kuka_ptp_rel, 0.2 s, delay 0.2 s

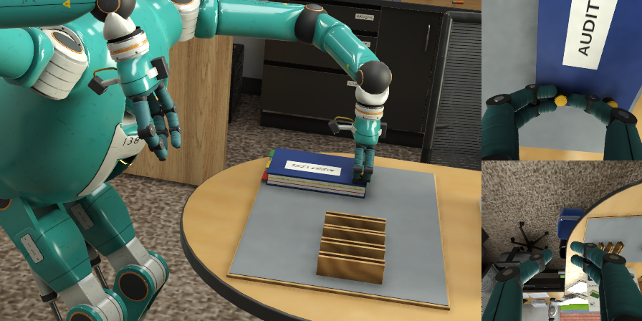R joints 90 128 -43 122 118 -75 -77, 415 -394 1033, 36 8 -93, -25 97 -1, 27, tips 0 -23 146, 12 21 147, -12 21 147. L joints 101 61 -73 86 -92 83 157, 579 211 777, 0 0 -100, -33 94 0, 14, tips 0 17 129, 12 -14 130, -12 -14 131. Torso joints 368. Base. Camera 971 -1397 1521, -36 84 -40, 91 42 6

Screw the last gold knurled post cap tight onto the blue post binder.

L: GRIP(9.3)
L: SET_thumb({thumb_x 0.0, thumb_y 2.0, thumb_z -0.7})
L: SET_index({index_x 0.0, index_y 1.3, index_z 0.0})
L: SET_middle({middle_x 0.0, middle_y 1.5, middle_z -0.9})
